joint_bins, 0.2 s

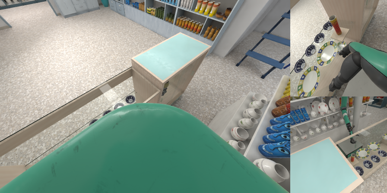R joints -70 -38 109 20 -38 58, 77 278 180, -61 48 -63, 80 36 -49, 119, tips 22 -14 152, 30 129 154, 6 130 155. Camera 76 52 1135, 36 40 -85, 75 -67 0

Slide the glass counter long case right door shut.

125 133 123 131 129 128 255 128 128 128 128 128 128 128 128 128
